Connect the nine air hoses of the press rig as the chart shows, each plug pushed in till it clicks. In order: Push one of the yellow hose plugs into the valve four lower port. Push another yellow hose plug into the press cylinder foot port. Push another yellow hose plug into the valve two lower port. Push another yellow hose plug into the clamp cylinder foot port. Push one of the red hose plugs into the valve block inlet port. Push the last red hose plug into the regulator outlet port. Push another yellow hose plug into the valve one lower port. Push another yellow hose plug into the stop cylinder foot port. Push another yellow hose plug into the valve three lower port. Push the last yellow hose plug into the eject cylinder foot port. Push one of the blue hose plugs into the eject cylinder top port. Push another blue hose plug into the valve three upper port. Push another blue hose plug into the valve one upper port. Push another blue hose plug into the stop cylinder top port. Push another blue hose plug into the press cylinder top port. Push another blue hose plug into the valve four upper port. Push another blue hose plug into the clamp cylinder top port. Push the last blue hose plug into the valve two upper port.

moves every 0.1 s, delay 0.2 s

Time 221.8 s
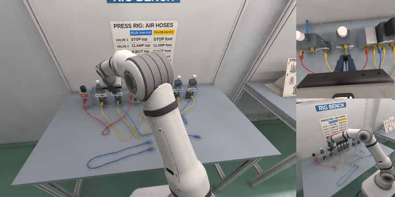C539 R446619413495591542599501510012e498535317 E494540

R499500504
R499501504
R500501503
R500500503
R500499504
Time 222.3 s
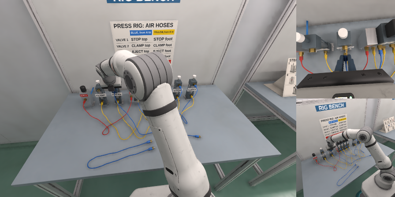C539 R445620414495591542599501510012e498536318 E494540

R500499505
R500499505
hold
hold
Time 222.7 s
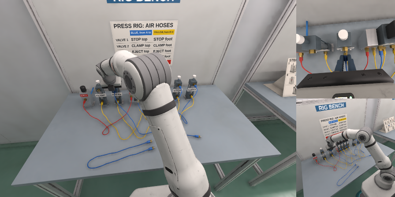C539 R445620415495591541599501510012e498536319 E494540

hold
R500500506
R500500507
R500500508
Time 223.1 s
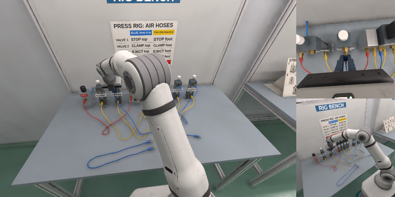C539 R445620416495591541599501510012e497537320 E494540

R500500508
R500500508
R500500509
hold
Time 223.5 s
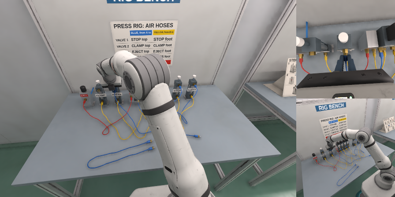C539 R445620417495591540599501510012e497537321 E494540

hold
hold
hold
hold
R500499505
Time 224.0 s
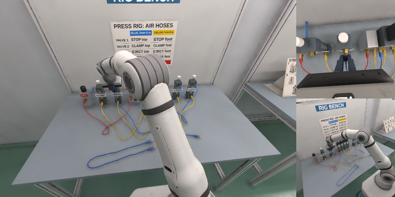C539 R445620417495592540599501510012e497538322 E494540

R500499502
R501499500
R501498499
R501498498
hold
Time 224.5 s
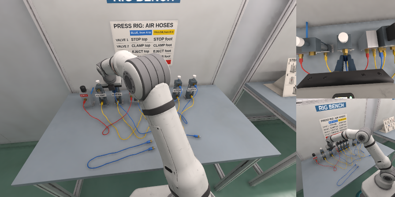C539 R445620417495591541599501510012e498537320 E494540

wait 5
R501498499
R500499500500500500516
hold
hold
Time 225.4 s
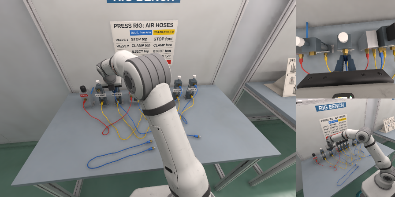C539 R445620417495591542599501510012e498537320 E494540

hold
hold
hold
hold
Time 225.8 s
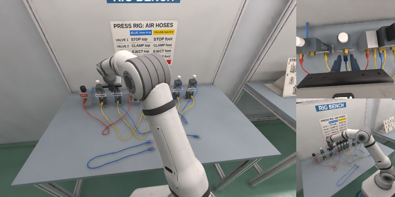C539 R445620417495591542599501510028e497537320 E494540

hold
R501491495
R503482490500501500500
R512475481500504500500
R522476476500508500500
R535482476500513500500
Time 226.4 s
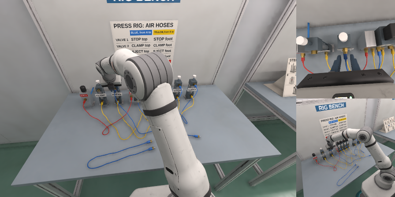C539 R446615414495591542600501509028e500533315 E494540

R545489478500517500500
R549495480500518500500
R548498480500518500500
R549500480499519500500
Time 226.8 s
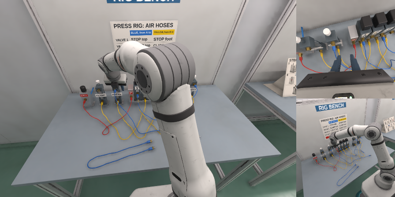C539 R462608403503591542599502489028e510525304 E494540

R551502480499519499500
R552503480500518499500
R551504479500518500500
R550504478499518500500
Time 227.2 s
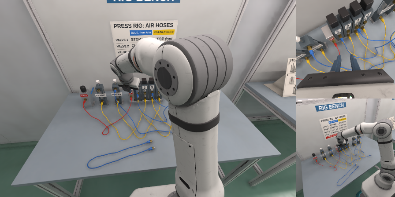C539 R484608394515591540593501462028e518520295 E494540

R550505478499518499500
R549505478500519499500
R549505478500519499500
R548508478500519500500
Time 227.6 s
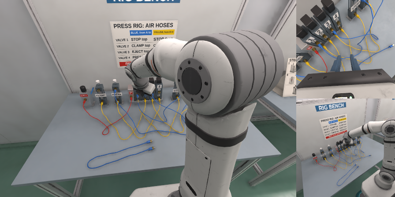C539 R505610385525591534579501439028e525518287 E494540

R546511479500518500500
R545513480499518500500
R545516481499518499500
R544519481500518499500
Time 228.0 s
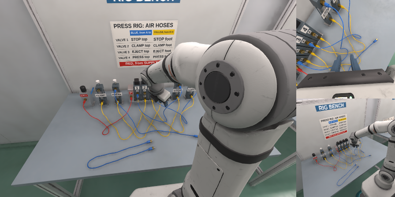C539 R526614375533591526559502419028e529517282 E494540

R542520480500519500500
R540522481500519500500
R538525483500518499500
R534526484499518499500
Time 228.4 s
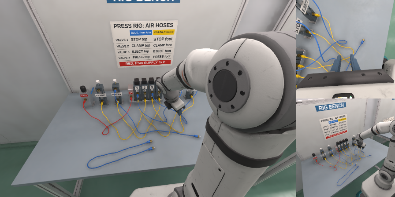C539 R544623367538591516534502406028e531517283 E494540

R530526484499518500500
R527528485500518500500
R523530486500518499500
R517529489500516499500
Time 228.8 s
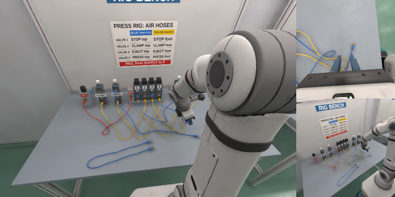C539 R559634360541591504508501400028e533518291 E494540

R512525492500512500500
R509518494500508500500
R506512497500505500500
R502506499
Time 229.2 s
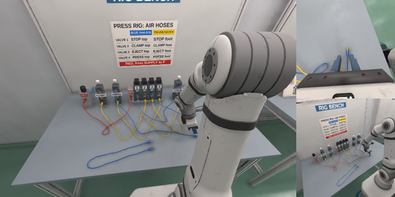C539 R565646355541591495486501401028e536521301 E494540

R500502499500501500500
hold
hold
hold
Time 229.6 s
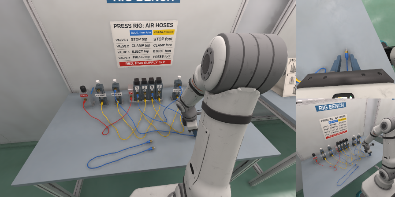C539 R566648354541591494483501401028e536522303 E494540

R501502499
R502505499
R502510498500501500500
R502512498
R502511499500501500500
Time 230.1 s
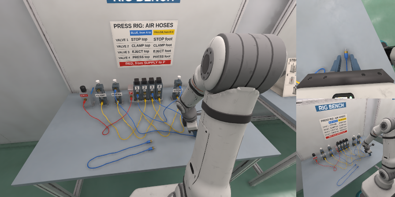C539 R567650354541591493483501402028e536522304 E494540

R502508499
R502506499
R501505499
hold
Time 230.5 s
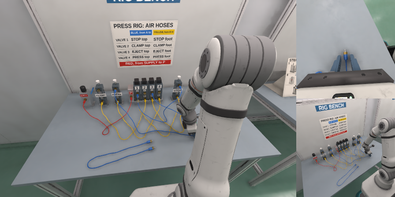C539 R568654353541591493481501402028e537524308 E494540

hold
R500500499500500500472
hold
hold
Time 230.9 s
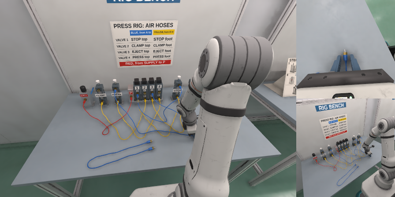C539 R568655353541591493481501402028e537524308 E494540

R500499500
hold
hold
hold
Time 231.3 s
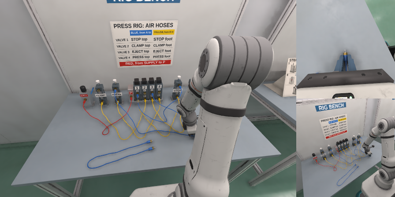C539 R568655353541591493481501402012e537524308 E494540

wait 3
R499492501500498500500
R497482502500496500500
R494469503500491500500
R492460506500487500500
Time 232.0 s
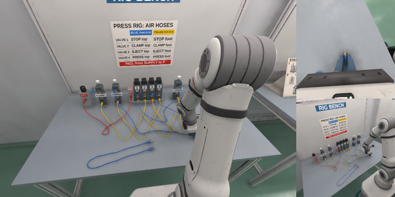C539 R567652354541591494484501401012e537522305 E494540

R488459508500485500500
R486463511500483500500
R485467513500482500500
R486470514500482500500
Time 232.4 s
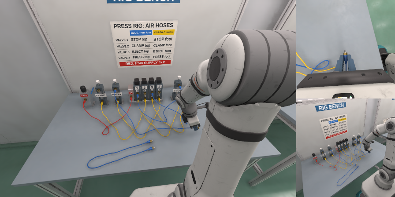C539 R563635357542591504507501400012e534518289 E494540

R485473515500483500500
R484476517500483500500
R484481517500482500500
R484485517500482500500
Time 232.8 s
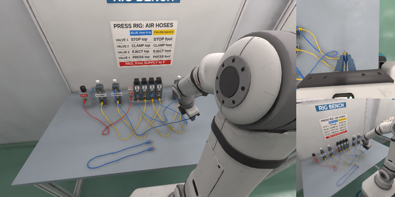C539 R556623364539591514533501405012e532516280 E494540

R484488518501482500500
R484490519501483500500
R484492518500483500500
R483492519500482500500
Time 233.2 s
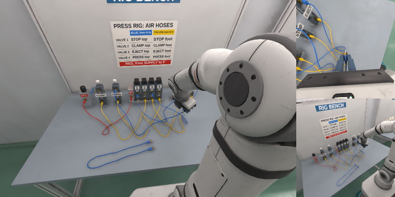C539 R549617372534591525556501417012e532516278 E494540

R483493519500482501500
R483493519500482501500
R483494520500482500500
R483495520500482500500
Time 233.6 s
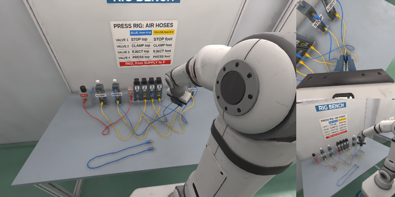C539 R542614380526591533576501436012e532516280 E494540

R483498520500483500500
R483499521501483500500
R483502522501482500500
R483504522500482500500
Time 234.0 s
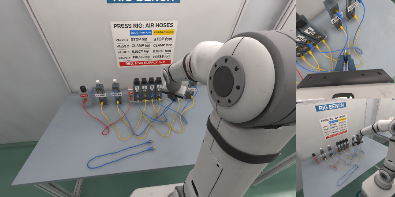C539 R535613389517591539591501458012e531517284 E494540

R483506522500482501500
R483508522500482501500
R484513525500483500500
R484517529500483500500
